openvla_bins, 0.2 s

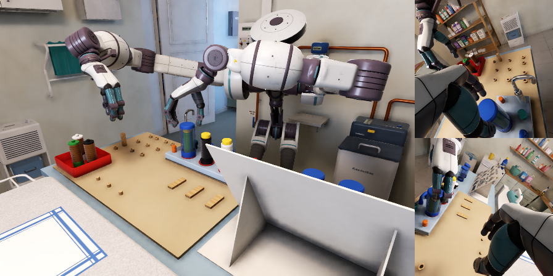R -324 -88 877, 2 92 38, 63 28 -72, 55, tips 21 21 153, 30 96 155, 6 95 155. L -75 -62 932, 2 92 39, 99 3 -12, 64, tips 22 -15 154, 30 -100 155, 6 -100 154. Base. Camera 479, -2 -92 -38

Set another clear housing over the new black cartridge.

128 128 128 128 128 128 117 128 128 128 128 128 128 128 128 128 129 115 122 128 128 128 138 128 128 128 128 128 128 128 128 128 128 128 128
